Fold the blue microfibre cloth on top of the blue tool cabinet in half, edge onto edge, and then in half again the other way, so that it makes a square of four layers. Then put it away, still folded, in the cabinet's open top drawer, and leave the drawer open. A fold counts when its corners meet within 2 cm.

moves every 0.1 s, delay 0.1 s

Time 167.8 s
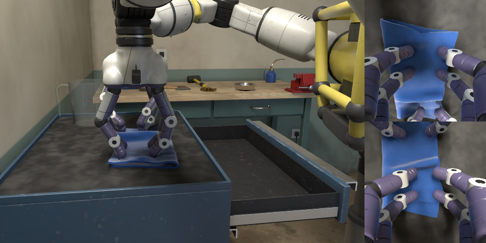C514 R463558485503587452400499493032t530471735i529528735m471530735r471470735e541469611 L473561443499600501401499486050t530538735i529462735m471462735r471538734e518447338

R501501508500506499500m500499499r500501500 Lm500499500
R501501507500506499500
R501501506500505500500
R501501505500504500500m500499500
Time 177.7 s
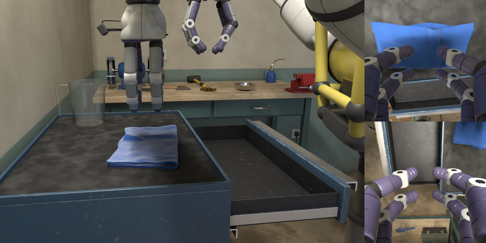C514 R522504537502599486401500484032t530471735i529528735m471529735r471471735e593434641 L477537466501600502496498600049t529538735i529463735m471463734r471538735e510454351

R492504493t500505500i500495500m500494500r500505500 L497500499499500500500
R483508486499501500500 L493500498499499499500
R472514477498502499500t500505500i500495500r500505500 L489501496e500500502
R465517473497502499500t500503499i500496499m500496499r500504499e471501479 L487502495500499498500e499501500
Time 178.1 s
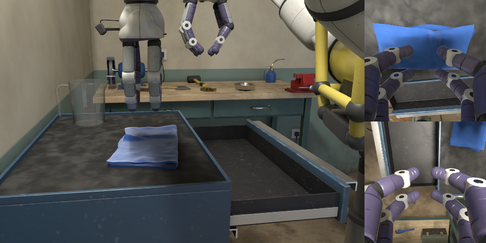C514 R516507531502599485401500486022t530476735i529524735m471524735r471475735e587434636 L474537465502600501496499600049t529538735i529463735m471463734r471538735e509454352

R463520470496503500500t500506498i500492497m500492497r500508497e470503478 L488500495501498498500
R463520469495503501500t499500500i500500501m500499500r500501500e472506481 L489500495501498498500
R464523470495504502500t500498501i500502501m500502501e472510483 L491501495500498498500
R464524471494504502500t500497501e474511485 L492502495500498497500
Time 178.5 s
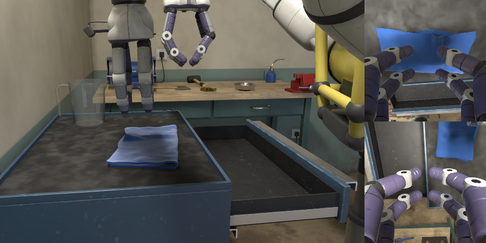C514 R501516518504598480401502490018t529478734i529521734m471521734r471479734e573436626 L470537463506600501493499600049t529538735i529463735m471463734r471538735e508456352

R464525471493505502500e475513487 L494506495500498497500
R464526471493505502500e476516488 L495509495501497496500
R465527472493505502500e478517490 L496512495501497496500
R466529473492506503500e479519492 L496514495501496495500
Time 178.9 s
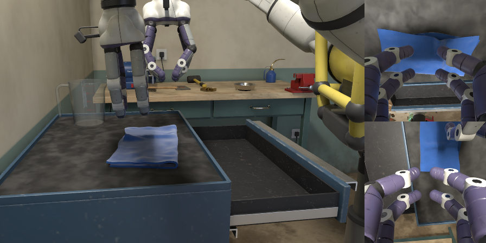C514 R486527505503596472400502496020t529477734i529523735m471522735r471478734e561442618 L468541460512599502489499599049t529538735i529463735m471463734r471538735e507460351

R467532475492506503500e480521495 L496515496500496495500
R469534478492505503500e481523497 L496518496500497495500
R473533483492504502500e484523500 L497518497501498496500
R478532487493503502500e487523502 L498518496501497497500
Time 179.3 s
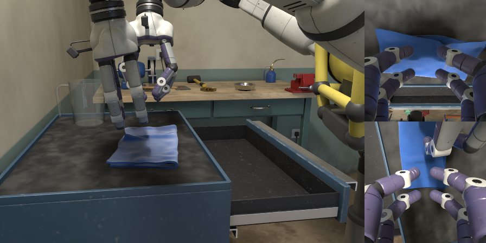C514 R473540495501593463400502502020t529477734i529523735m471522735r471478734e551451614 L467548459519598504485499599049t529538735i529463735m471463734r471538735e505465351

R483532490495502503500e489520502 L499518497
R488529492496502503500e492516502 L499518498500499499500
R493524495 L499518500
R497521497 L500518500
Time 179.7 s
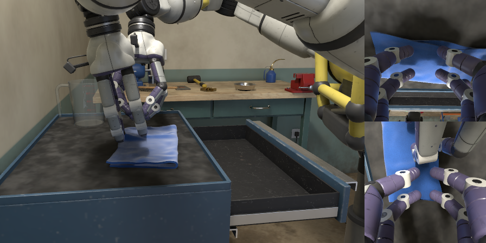C514 R467553491499591458400501504020t529477734i529523735m471522735r471478734e546459613 L466556458521598504482500598049t529538735i529463735m471463734r471538735e503469350

R499516499 L500515500
R500512499 L500511500
R500507500 L500506500
L500503500
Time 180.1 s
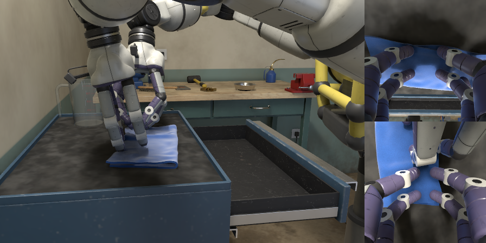C514 R467558491498591458400500505020t529477734i529523735m471522735r471478734e545462614 L466560458521598504482500598049t529538735i529463734m471463734r471538735e502471350

hold
R500500500
Rm500501500
R500501500 L500504500t500500499
R500502500 L500505500i500499501
hold
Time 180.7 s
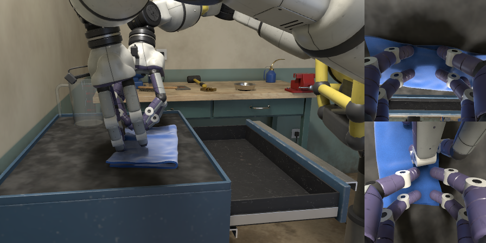C514 R467558491497591458400499505020t529477734i529523735m471523734r471478734e545462614 L466560458520598504482500598049t529538734i529463734m471463734r471538735e502471350

hold
Rr500499501
R500501501500501500500 Lt500501500
R500501503500502500500
R501501504500503500500
